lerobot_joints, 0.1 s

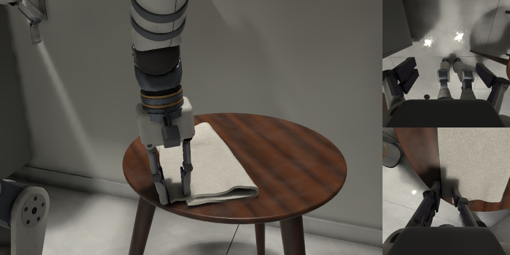R joints 114 120 32 129 -146 -44 5, 92 -427 493, 4 -7 -100, 49 -87 8, 27. L joints 131 24 65 123 88 67 -83, 329 66 653, 0 0 -100, 0 -100 0, 120. Torso joints 320. Camera -475 -666 874, 86 31 -41, 33 -94 -2
{"right_j1.pos": 113.8, "right_j2.pos": 119.5, "right_j3.pos": 31.8, "right_j4.pos": 129.1, "right_j5.pos": -145.7, "right_j6.pos": -43.9, "right_j7.pos": 5.3, "right_grip.pos": 22, "left_j1.pos": 131.2, "left_j2.pos": 24.0, "left_j3.pos": 65.0, "left_j4.pos": 123.0, "left_j5.pos": 88.3, "left_j6.pos": 67.4, "left_j7.pos": -83.1, "left_grip.pos": 100, "t1.pos": 319.6}

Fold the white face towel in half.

{"right_j1.pos": 113.0, "right_j2.pos": 118.7, "right_j3.pos": 32.8, "right_j4.pos": 127.8, "right_j5.pos": -143.6, "right_j6.pos": -42.6, "right_j7.pos": 4.2, "right_grip.pos": 19, "left_j1.pos": 131.3, "left_j2.pos": 24.0, "left_j3.pos": 65.1, "left_j4.pos": 123.0, "left_j5.pos": 88.3, "left_j6.pos": 67.4, "left_j7.pos": -83.1, "left_grip.pos": 100, "t1.pos": 319.5}
